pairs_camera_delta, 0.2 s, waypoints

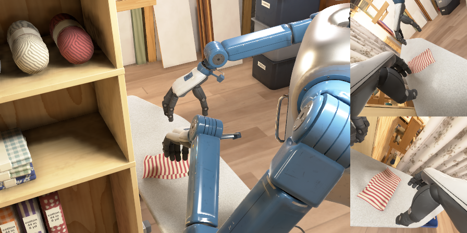R 51 -9 1806, 6 82 57, -99 13 -7, 120, tips 21 -4 177, 30 137 178, 5 137 178, -18 138 172, -39 136 151. L 41 164 1531, -11 81 58, 33 58 -75, 60, tips 21 -26 176, 30 -107 178, 5 -107 178, -18 -108 173, -39 -111 155. Camera 2028, -5 -84 -54

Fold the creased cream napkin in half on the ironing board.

done
